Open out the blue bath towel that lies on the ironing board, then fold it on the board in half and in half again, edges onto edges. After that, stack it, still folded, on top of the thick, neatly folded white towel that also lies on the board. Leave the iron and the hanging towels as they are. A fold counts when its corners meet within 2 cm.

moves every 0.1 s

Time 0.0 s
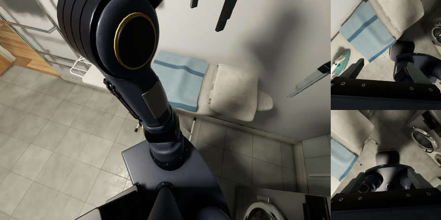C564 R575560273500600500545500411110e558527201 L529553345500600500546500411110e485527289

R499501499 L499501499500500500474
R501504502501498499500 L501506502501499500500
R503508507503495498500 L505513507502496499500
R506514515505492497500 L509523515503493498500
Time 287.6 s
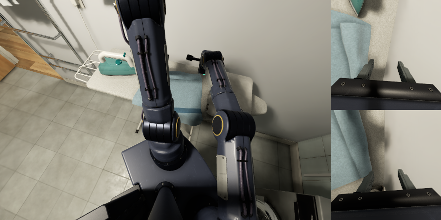C564 R554645395507577564515436575060e549592279 L496646406507577564514436575060e489537328

R495473482493502501500 L494472486493502501500
R494478478492502501500 L494477484492502502500
R492481474489502502500 L494482480490502503500
R490486469487502503500 L495486475487503503500
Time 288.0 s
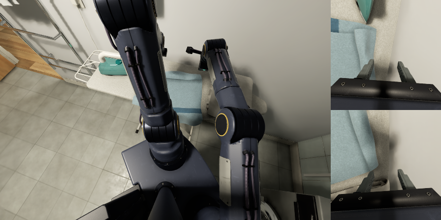C564 R552636387507584554518445582060e548582277 L494637401506584555518445582060e485531315

R489490465486503504500 L492489472486503503500
R489492463485503504500 L491491470486503503500
R490494465486503503500 L491494471486503503500
R491496469488502502500 L492495475488502503500e504497490
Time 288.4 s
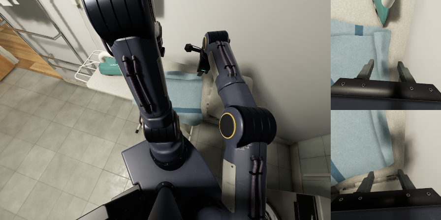C564 R547632372504594534525466591060e547574274 L490633387503594534525467591060e485529307

R492497476491501502500 L493496480491501502500
R495498482494501502500 L494498485493501501500
R497499490497501501500 L498499492
hold
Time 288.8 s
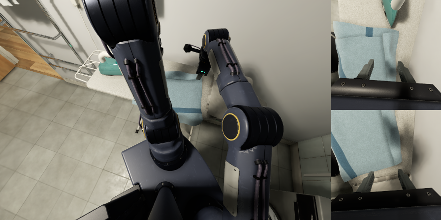C564 R545631366502596527527474593060e547570272 L488631383502597526527474593060e486528304

hold
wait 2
R500500498
R500501498e496501501
hold
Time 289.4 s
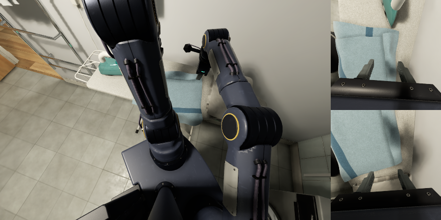C564 R545631366502596527527474593060e547571272 L488632383502597526527474593060e486528304

hold
hold
R500508496498498502540 L499508494498498501540
R500517495496496504540 L498517489496496501540
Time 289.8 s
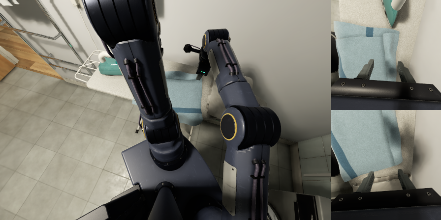C564 R545631366502596526526474593060e547571272 L488632383502597526526475593060e486528305

R501526494495493506540 L497526485494494501540
R501533492494491508540 L496532481493493501540
R502536491493491509540 L496535479492492501540
R501536491492491509530 L496535478491492501536
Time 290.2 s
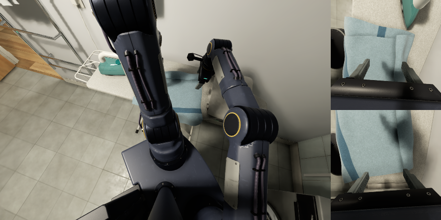C564 R546645363488598516517486598094e553580275 L487645375498599515517486598088e485531312

R501536491492490509500 L495536478491491501500
R501535491493491509500 L496535479492492501500
R501533492495493507500 L497533482494494501500
R501532494496495505500 L497532486495495501500
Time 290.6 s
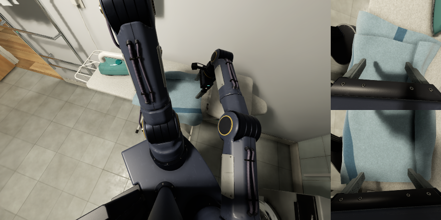C564 R546660360474597503505498600110e555598280 L485661366495600502505498600100e484536324

R500526496 L498528492
R499524496 L499524496
R500516497 L500518498500500500500
R500512497e497511500 L500513499
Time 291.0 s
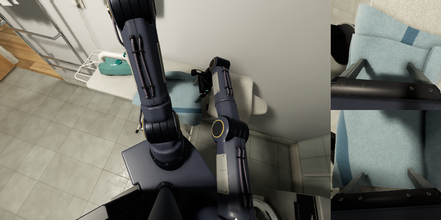C564 R546670359472596501503500600110e555609281 L485671365495600500503501600110e484541333

R500506498e497510500 L500507499
R499503498
hold
hold
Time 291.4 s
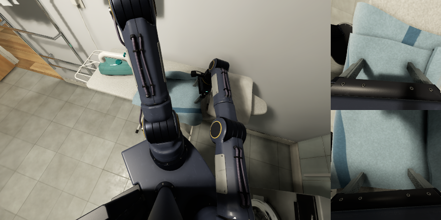C564 R546672360473596501503500600110e554611281 L485672365495600500503500600110e484542335

hold
hold
hold
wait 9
R499502497 L500502499
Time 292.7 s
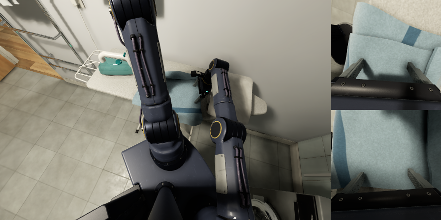C564 R546672360473596501503500600110e554611281 L485672365495600500503500600110e484542335

R499503497 L500503499
R499503498
R499504498
hold
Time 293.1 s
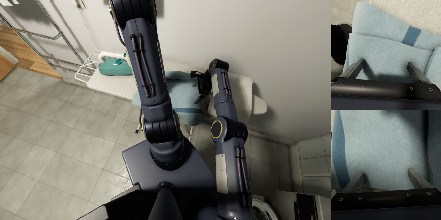C564 R546672360473596502503499600110e554611281 L485672365495600500503500600110e484542335

hold
hold
R499503497
R499503497499499500490 L500503499500500500490
R499503497499499500490 L500503499500500500490
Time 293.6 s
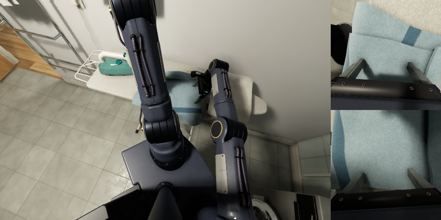C564 R546672360473596502503499600110e554611281 L485672365495600500503500600110e484542335

R499504497499500500490 L500503499500500500490
R499505497
hold
R499504495499500500490 L500503498500500500490
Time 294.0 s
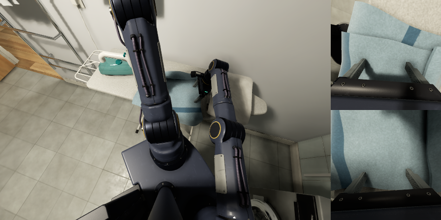C564 R546672360473596502503499600100e554612281 L485672365495600500503500600101e484542335

R499505495499500500490 L500503498500500500490
R499505495499500500490 L499503498500500500490
R499505495498500500490 L499503498500500500490
R499505495498499500490 L499503498500500500490
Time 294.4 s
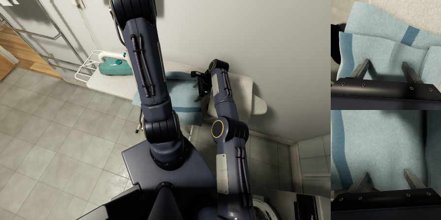C564 R546672360473596502503498600091e554610281 L485672365495600500502500600083e484542335

R499505495498499500490 L499503498500500500490
R499505495498500500490 L500503499500500500490
R499505494498500500490 L500503499500500500490
R499505494498500500490 L500503498500500501490
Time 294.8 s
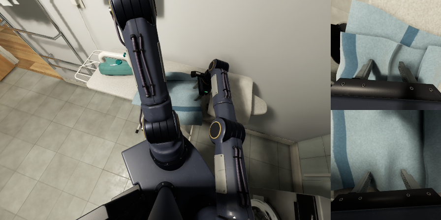C564 R546672361473596502503498600074e554613281 L485672365495600500502500600065e484542335

R499506494498500500490 L500503498500500500490
R499506494498500500490 L499503498500500500490
R499505494498500500490 L499503499500500500490
R499505494498500500490 L499503499500500500490
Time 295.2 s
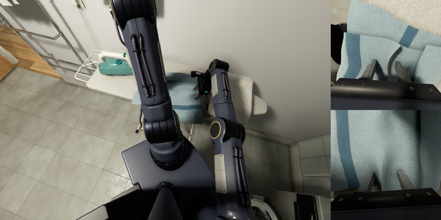C564 R546672361472596503503498600056e554613281 L485672365495600500502500600047e484542335

R499506494498500500490 L499503498500500500490
R499506494498500500490 L499503498500500500490
R499506494498500500490 L499504498499500500490
R499505494498500500490 L500503499500500500490
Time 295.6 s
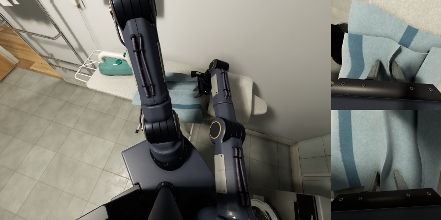C564 R546672361472596503503498600038e554613281 L485672365495600500502500600030e484542335

R499506494498500500490 L500503498500500500490
R499506494498500500490 L499503498500500500490
R499505494498500500490 L499503498500500500490
R499505494498500499490 L499503497500500501493
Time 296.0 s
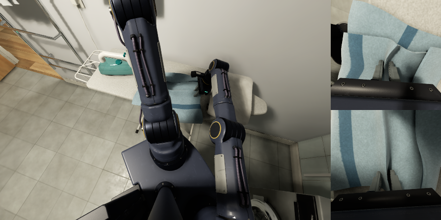C564 R546672360472596502503498600020e554613281 L485672365495600500502500600013e484542335

R499506494499500499490 L499503497499500501493
R499506495499500500491 L499504496499500500500
R499505495499500500494
R499505496499500500494
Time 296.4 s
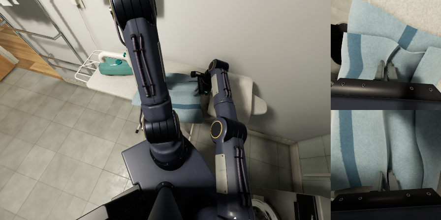C564 R546673360473596502503499600012e554611281 L485672366495600501502500600007e484542335

R499505496499500500494
hold
hold
hold
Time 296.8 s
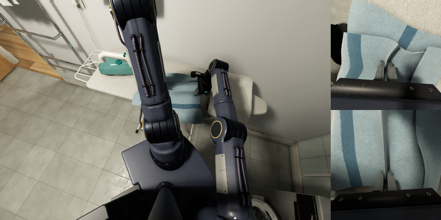C564 R546673360473596501503499600006e554611281 L485672366495600501502499600007e484542335

hold
R499506497
hold
R499505497
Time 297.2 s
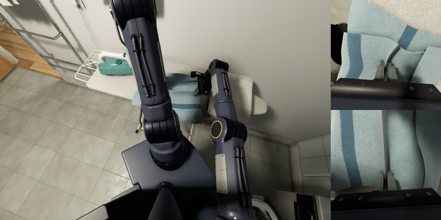C564 R546673360473596501503499600006e554611281 L485672366495600501502499600007e484542335

hold
hold
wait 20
R499503498500500500500 L498501497500501500500
R498501498501500500500 L496498498501501500500
